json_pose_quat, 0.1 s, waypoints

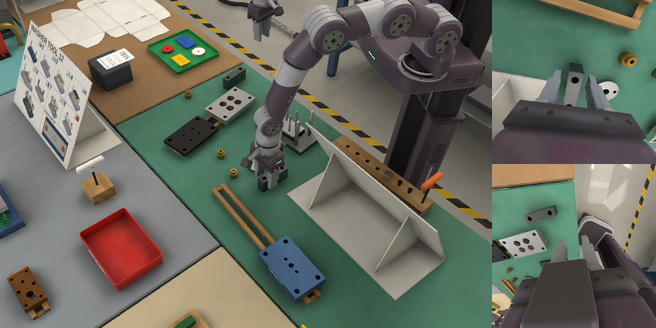R 401 -277 1028, 0 0 -100, -82 -57 0, 30. L 488 251 895, 0 0 -100, 47 -88 0, 48. Base. Camera 709 1157 1974, -12 -66 -74, -99 17 0
{"right": {"position": [0.401, -0.277, 1.028], "rotation": [0.000, -0.887, 0.463, -0.001], "gripper": 0.030}, "left": {"position": [0.488, 0.251, 0.895], "rotation": [0.001, -0.970, -0.241, 0.001], "gripper": 0.048}, "base": [0.000, 0.000, 0.000]}

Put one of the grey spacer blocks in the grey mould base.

{"right": {"rotation": [0.001, -0.886, 0.464, 0.001]}, "left": {"position": [0.489, 0.252, 0.892], "rotation": [0.001, -0.969, -0.247, 0.001], "gripper": 0.049}}
